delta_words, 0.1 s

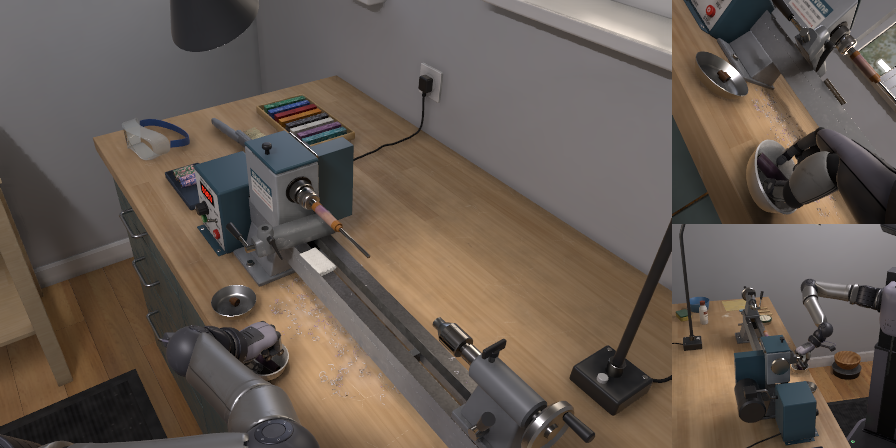R -117 796 679, 17 97 19, 64 -25 72, 12, tips 13 22 104, 13 57 106, 6 37 55, -8 35 49. Camera 817, 0 60 80, 100 0 0

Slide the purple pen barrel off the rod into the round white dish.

R left 2 up 17 near 2 tipaway 0 open 3t500497501i500501500m500498503r500499504
